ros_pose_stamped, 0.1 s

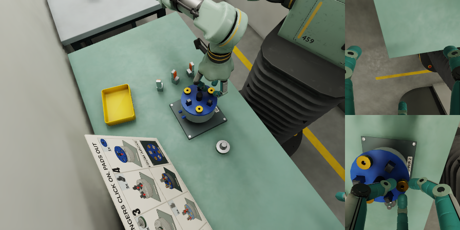R 407 -175 139, 0 0 -100, -71 71 0, 25, tips 0 -20 146, 17 10 146, -18 10 147. L 487 304 217, 0 0 -100, 0 -100 0, 142, tips 0 82 147, 71 -41 147, -71 -41 147. Base. Camera 731 3 689, -28 -34 -90, -68 73 -6
right_pose: {position: {x: 0.4073, y: -0.1750, z: 0.1392}, orientation: {x: -0.383, y: 0.924, z: 0.000, w: 0.002}}
right_gripper: {position: 0.0245}
right_thumb: {thumb_x: 0.0000, thumb_y: -0.0203, thumb_z: 0.1465}
right_index: {index_x: 0.0174, index_y: 0.0100, index_z: 0.1465}
right_middle: {middle_x: -0.0177, middle_y: 0.0101, middle_z: 0.1469}
left_pose: {position: {x: 0.4866, y: 0.3038, z: 0.2173}, orientation: {x: -1.000, y: 0.000, z: 0.001, w: 0.000}}
left_gripper: {position: 0.1421}
left_thumb: {thumb_x: 0.0000, thumb_y: 0.0820, thumb_z: 0.1466}
left_index: {index_x: 0.0711, index_y: -0.0410, index_z: 0.1465}
left_middle: {middle_x: -0.0711, middle_y: -0.0410, middle_z: 0.1465}
base: {forward: 0.0000, left: 0.0000, turn_left: 0.000}

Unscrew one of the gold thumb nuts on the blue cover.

right_pose: {position: {x: 0.4072, y: -0.1751, z: 0.1391}, orientation: {x: -0.074, y: 0.997, z: -0.001, w: 0.001}}
right_thumb: {thumb_x: 0.0000, thumb_y: -0.0210, thumb_z: 0.1472}
right_index: {index_x: 0.0176, index_y: 0.0098, index_z: 0.1469}
right_middle: {middle_x: -0.0179, middle_y: 0.0106, middle_z: 0.1471}
left_pose: {position: {x: 0.4866, y: 0.3039, z: 0.2173}, orientation: {x: -1.000, y: -0.001, z: 0.001, w: 0.001}}
base: {forward: 0.0001, left: 0.0000, turn_left: 0.000}
